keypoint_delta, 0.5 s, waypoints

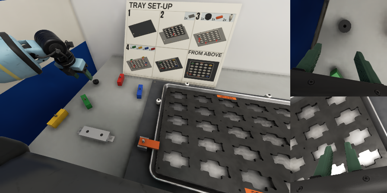R 547 292 127, 22 87 44, 90 -1 -43, 24. L -324 347 461, 1 93 35, 99 4 -13, 66. Base. Camera 432, 0 73 68, 100 0 0

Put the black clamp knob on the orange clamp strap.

R500500500 L515524602480514392511518443 B500500500
